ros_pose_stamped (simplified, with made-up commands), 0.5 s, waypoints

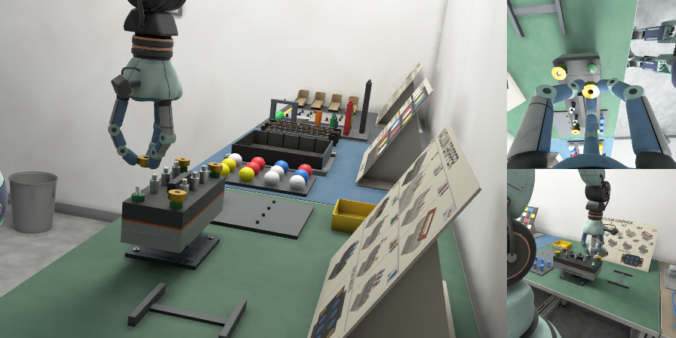R 348 -109 175, 0 1 -100, -72 69 1, 20, tips 0 -19 146, 16 9 146, -14 8 146. Base. Camera 529 -1017 401, -2 97 -24, 99 4 10
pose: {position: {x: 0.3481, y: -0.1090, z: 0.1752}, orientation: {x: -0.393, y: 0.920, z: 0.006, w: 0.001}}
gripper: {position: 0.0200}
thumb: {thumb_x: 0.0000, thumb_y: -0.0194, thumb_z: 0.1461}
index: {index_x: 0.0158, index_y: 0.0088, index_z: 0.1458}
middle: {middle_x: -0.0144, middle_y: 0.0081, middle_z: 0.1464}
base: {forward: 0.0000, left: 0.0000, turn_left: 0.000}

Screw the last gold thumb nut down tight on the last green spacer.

pose: {position: {x: 0.3427, y: -0.1229, z: 0.1524}, orientation: {x: -0.444, y: 0.896, z: 0.004, w: -0.003}}
gripper: {position: 0.0052}
thumb: {thumb_x: 0.0000, thumb_y: -0.0064, thumb_z: 0.1401}
index: {index_x: 0.0010, index_y: 0.0000, index_z: 0.1377}
middle: {middle_x: 0.0001, middle_y: -0.0026, middle_z: 0.1381}
